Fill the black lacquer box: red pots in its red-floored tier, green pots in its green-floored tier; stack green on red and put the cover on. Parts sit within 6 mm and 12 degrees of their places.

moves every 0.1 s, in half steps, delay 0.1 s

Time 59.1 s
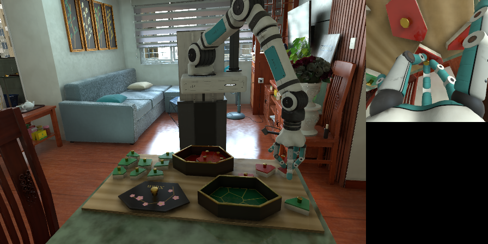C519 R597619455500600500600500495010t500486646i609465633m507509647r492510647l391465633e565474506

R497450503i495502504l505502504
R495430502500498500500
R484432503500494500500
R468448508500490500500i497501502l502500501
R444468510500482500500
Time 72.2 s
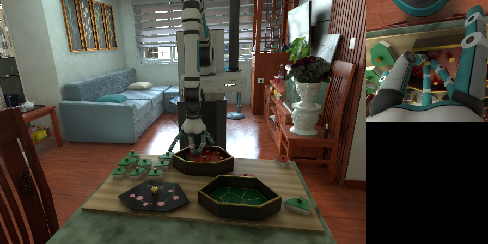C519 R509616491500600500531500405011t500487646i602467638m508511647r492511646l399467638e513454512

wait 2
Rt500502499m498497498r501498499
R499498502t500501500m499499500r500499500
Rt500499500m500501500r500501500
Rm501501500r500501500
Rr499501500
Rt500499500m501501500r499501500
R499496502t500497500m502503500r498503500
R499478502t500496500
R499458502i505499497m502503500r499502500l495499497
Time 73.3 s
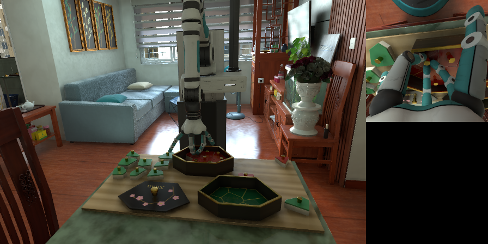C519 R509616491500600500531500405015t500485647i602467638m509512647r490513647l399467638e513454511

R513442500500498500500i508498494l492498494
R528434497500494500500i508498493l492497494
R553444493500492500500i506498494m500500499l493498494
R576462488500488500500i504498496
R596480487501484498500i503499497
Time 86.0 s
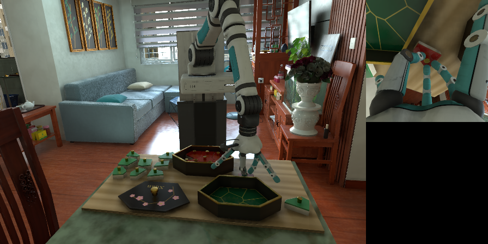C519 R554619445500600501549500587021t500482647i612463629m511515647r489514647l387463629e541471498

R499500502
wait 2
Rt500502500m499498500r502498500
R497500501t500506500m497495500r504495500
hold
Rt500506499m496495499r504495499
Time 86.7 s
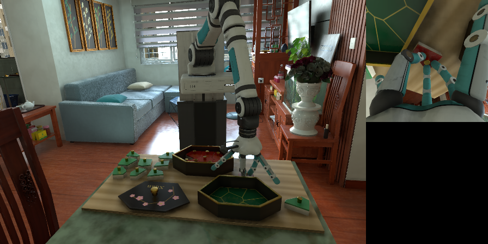C519 R554620445500600500549500587017t500484647i612463629m510514647r490513647l387463629e541471498

Rt500500499m496495499r504494499
Rt500503498m498497498r503497498
Rt500505497i498501502r503497497l503501503
R499494502i496502504l504502504
R499490502t500505498i495502504r502498498l505502504
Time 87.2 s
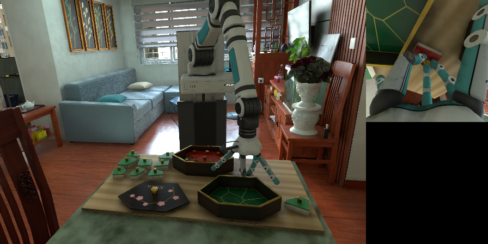C519 R553620445500600500549500587010t500486647i612463630m508510647r493510647l388463630e541471498

R499482502
R497472501
R497448501i495502504l505502504
R497432503
R486434510500506500500
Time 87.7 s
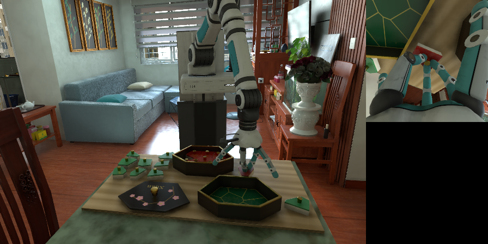C519 R553612445500600500549500587010t500487647i605466635m508510647r493510647l395466635e540467501

R472446520500510500500
R450466534501516498500
R431484546501524498500
R415494555500530500500
R409498562499532502500
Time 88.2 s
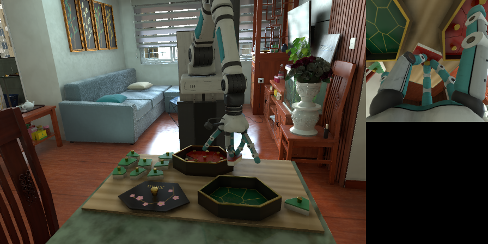C519 R541602453501600500562500578010t500487647i602467638m508511647r493510647l398467638e534455509

R403498566502532501500
R403498566502534501500
R403498566500534500500
R406498565499532502500i499500500m497498498r501496498l501500500
R414498559501530503500
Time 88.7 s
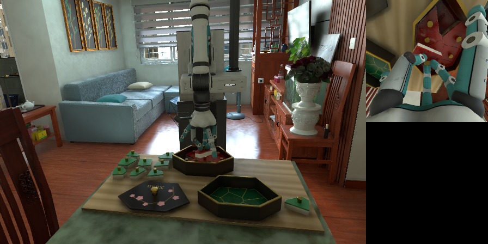C519 R514602471501600499584500555010t500487647i602467638m508510647r493510647l398467638e520449516

R425500550502526501500
R445500536500518500500
R464498524499512502500
R480498514501508503500
R491498507
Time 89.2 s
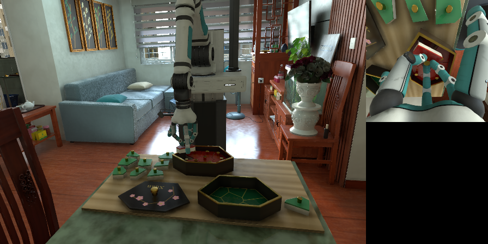C519 R499602481500600500593500538010t500487647i601467638m507511646r492510647l399467638e510446522

R497498503
hold
hold
R499498502m499497499r503497498
hold
hold
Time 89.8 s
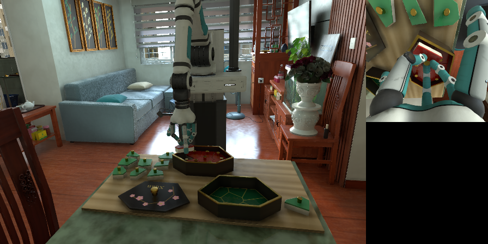C519 R498602481500600500593500537010t500487647i601467638m508511647r492510647l399467638e510446522

R499504502
R500512500500498500500
R500518500500496500500
R499520502
R497522503
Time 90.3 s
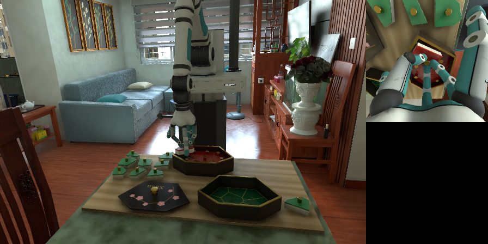C519 R498605481500600500592500538010t500487647i601467638m508511647r493510647l399467638e509448519

R494526504
R495528502
R497528503
R499526502
R499524502
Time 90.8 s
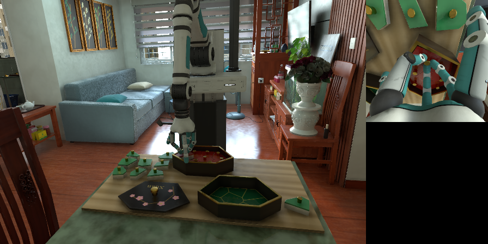C519 R497612482500600500592500539010t500487647i601467638m508511647r493510647l399467638e507453514

R499518502
R499510502
R499504502
hold
hold
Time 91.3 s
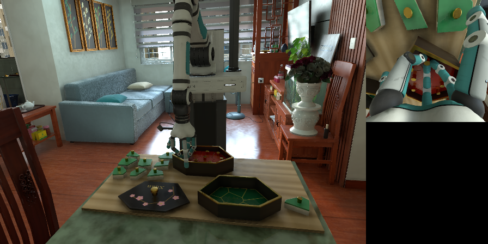C519 R497617482500600500592500539010t500487647i601467638m508511647r493510647l399467638e506457510

Rt500502499m499499499r501498499
Rt500500499m500499500r501500500
Rt500499500m500501500r500501500
R499496502t500499500m501501500r499501500
Rt500499500r499501500
Rt500499500m501501500r499501500
R499496502t500496500m503503500r497503500
R499480502
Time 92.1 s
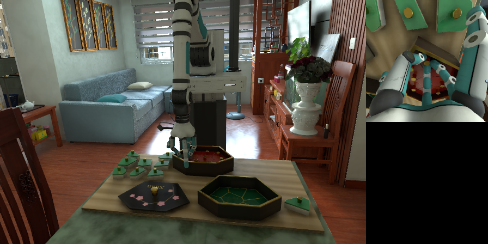C519 R497616482500600500592500539014t500485647i601467638m509512647r491512647l399467638e506457510

R497460501i504499498m502503500r498503500l496499497
R495442502498510499500i507498495m500501500l493498495
R488434504498524499500i508497494l492497494
R476444502500542500500i507498494l493497494
R467462503503558499500l495498496
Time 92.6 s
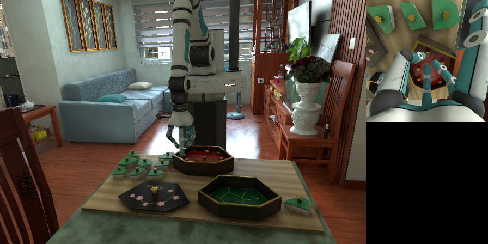C519 R495603482500600499596500526021t500481647i608465633m511515647r489515647l392465633e508448520

R461480503503572499500i503499497
R454492505500582500500l498500498
R452498504500588500500
R454500505500588500500
R453500507500588500500
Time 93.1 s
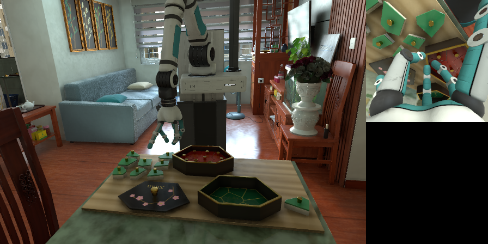C519 R483600482501600500588499453021t500481647i612464629m511515647r489515647l388464630e503446525

R452498504500588500500
R452498504500588500500
R453500507502588501500
R454500505502588501500
R454498505500588500500
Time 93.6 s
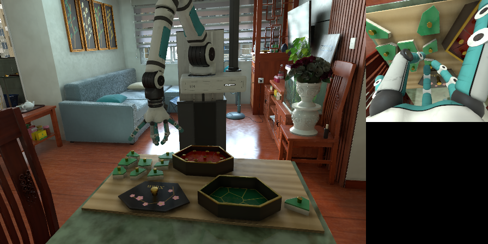C519 R470600483501600500523500403021t500481647i612463629m511515647r489515647l388464629e497448525

R454498505499588502500
R454498505500586500500
R458498505500578500500
R464498507500568500500
R473498503499552502500
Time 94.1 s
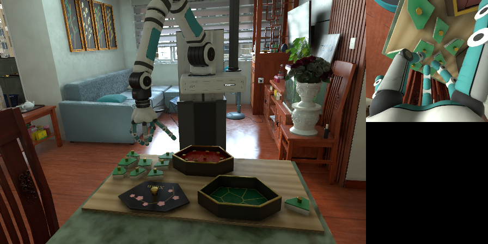C519 R458600484501600500446500416021t500481647i612463629m511515647r489515647l388464629e490450526

R482500502500534500500
R491500501500518500500
R495498502500508500500
R499498504500504500500
R501498503
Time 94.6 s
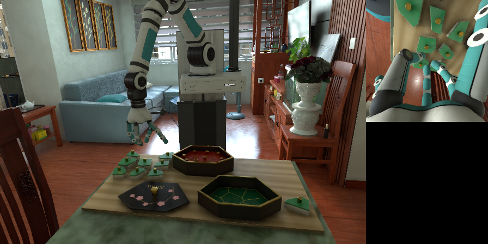C519 R454600484501600500427500432021t500481647i612463629m511515647r489515647l388464629e488451527

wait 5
R501498503
hold
hold
R501518503
R502540505499502502500
R501560503
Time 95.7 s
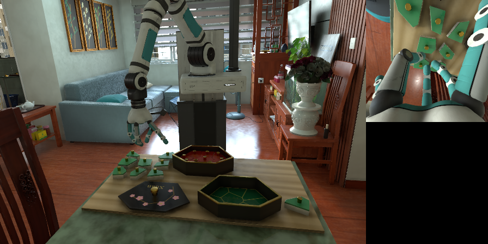C519 R454601485501600500427500432021t500481647i612463629m511515647r489515647l388464629e487452526

R501568503500502500500
R501562503
R501546503
R501528503
R499516502
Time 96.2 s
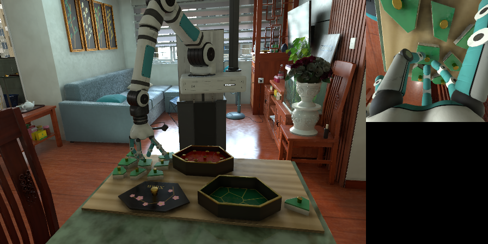C519 R455618485500600500426500433021t500481647i612463629m511515647r489515647l388464629e481462518

hold
hold
R501498503
hold
Rt500502500m498498500r502497500
Rt500506500m496496500r504495500
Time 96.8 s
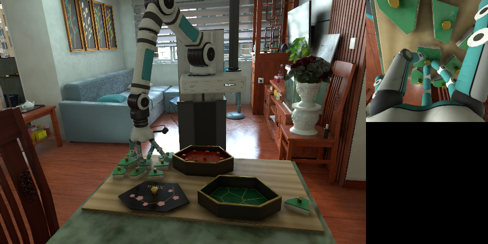C519 R454620485500600500426500433021t500481647i612463629m511515647r489515647l388464629e480464517

R502500501m496495500r504495499
Rt500506500m496495500r504494499
Rt500506500m500499499r501498499
Rt500503498i499500501m498497498r503497498
Rt500504497i496501504m497496497r503496497l502500502
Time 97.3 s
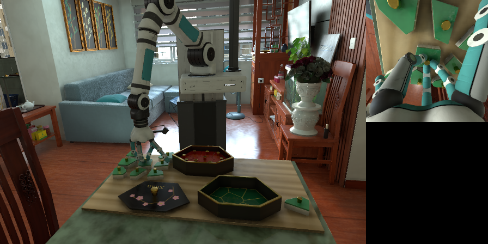C519 R455620485500600500426500433011t500487648i612463629m508512648r491511648l388464629e480464517

Rt500503497i495502505r504496497l503501503
R499496502i494502505l504501503
R499492502i497501502m497497498r503497498l505502504
R501482503
R501470503i497501502
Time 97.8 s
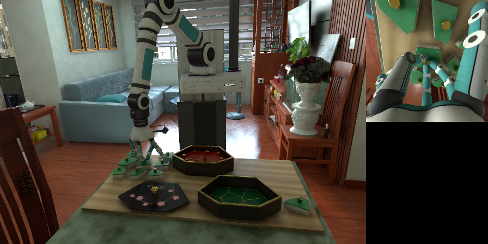C519 R454619485500600500426500433011t500487647i606465635m508511647r492511647l392465633e480464517

R500450500i495501503l502501502
R503434499500498500500
R512434489500488500500i497501502l502501502
R523446476502476501500r502497498l503501503
R540466459502458501500
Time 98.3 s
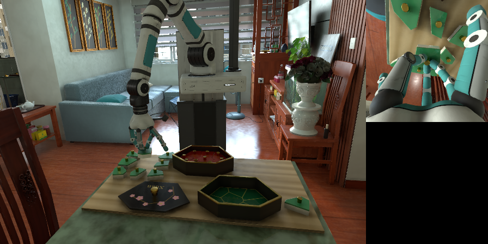C519 R456605483500600500430500428011t500487647i602467638m508511647r492511647l395466635e486455523

R556484441500440500500l503501502
R570494425500426500500
R580498416501418498500
R583498414501414498500
R583498414498412499500
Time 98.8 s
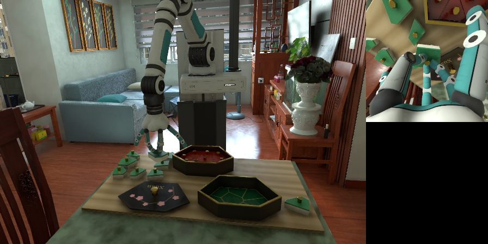C519 R474602464500600501489501401011t500487647i601467638m508511647r492511647l398467638e497454516

R581498414498412499500
R580498416499414497500
R581498414499414497500
R581498414498414499500
R581498414498414499500
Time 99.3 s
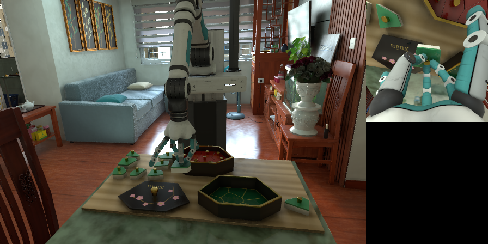C519 R497602439500600501567501426011t500487647i601467638m508511647r492511647l398467638e509461505

R580498416500414500500
R571498423500422500500
R561498434499434497500
R544498454499452497500
R527498471498468499500
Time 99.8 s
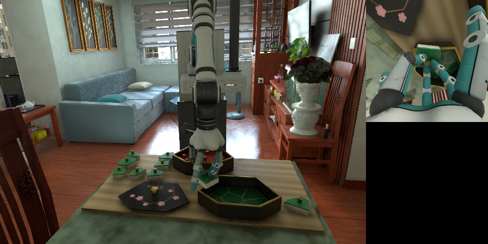C519 R517602418500600501599500489011t500487647i601467638m508511647r492511647l398467638e520472496

R514496484498482499500
R506496494498492499500
R501498498
hold
hold
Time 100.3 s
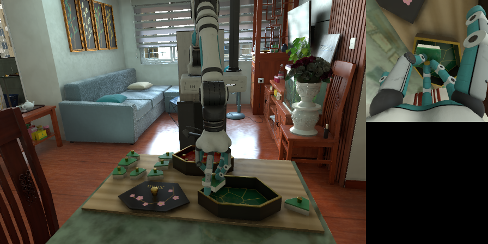C519 R520602414500600500600500502011t500487647i601467638m508511647r492511647l398467638e522475494

R499496502
hold
hold
hold
hold
hold
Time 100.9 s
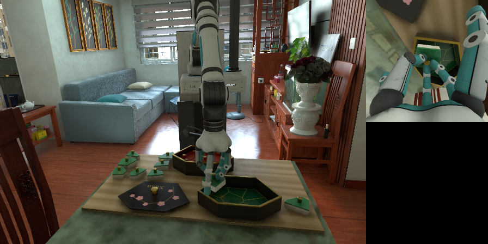C519 R521602414500600500600500501011t500487647i601467638m508511647r492511647l398467638e522475494

R495498502
hold
hold
Rt500504497r503498499
hold
R499500502
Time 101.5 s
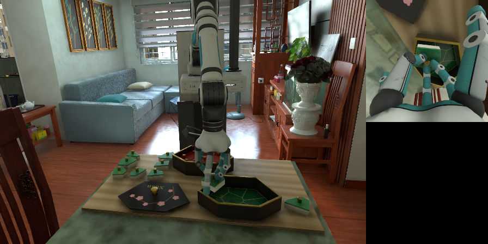C519 R520602414500600500600500501011t500487647i601467638m508511647r492511647l398467638e522475494

R500510500
R501520498
R500528500
R499534504
R497538503
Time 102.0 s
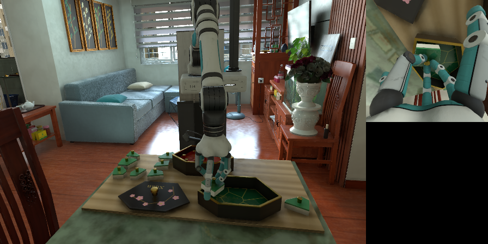C519 R520606414500600500600500501011t500487646i601467638m508511647r492511648l398467638e522478492

R497538501
R496528501
R495518502
R495514502
R495512502
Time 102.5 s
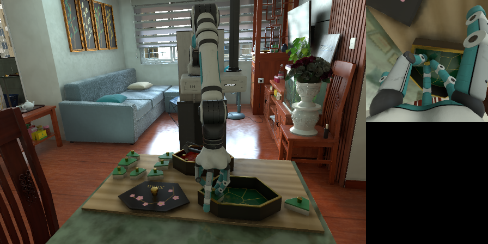C519 R520615414500600500600500501011t500487646i601467638m508511647r492511648l398467638e522484489

R497508503
R497504501
R499502502
hold
Rt500503499r502497498
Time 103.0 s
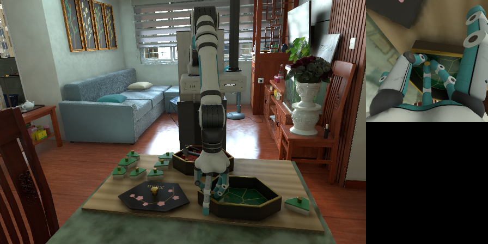C519 R519618414500600500600500501011t500487646i601467638m508511647r492511648l398467638e522486489

hold
Rt500502499m498498498
Rt500501500m499499500r501499500
R497496501t500500499m500501500r500501500
Rt500500499m501501500
Rt500499499r499501500
R499498502t500499500m501501500r499501500
Rt500497500m502503500r498503500
